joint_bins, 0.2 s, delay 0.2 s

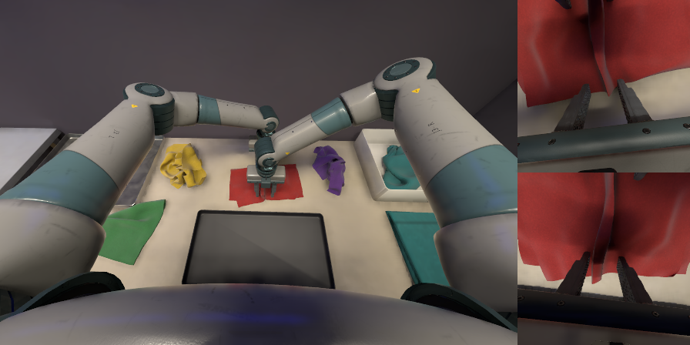R joints 89 11 -125 106 -103 57 -80, 486 -12 14, 0 0 -100, 0 -100 0, 50. L joints 81 9 -110 77 85 -68 -109, 627 -10 15, -1 0 -100, 0 100 0, 50. Torso joints 774. Base. Camera 129 2 688, 56 2 -83, 3 -100 0

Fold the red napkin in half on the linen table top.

129 128 128 129 129 128 128 99 129 129 128 129 129 127 128 99 128 128 128 128
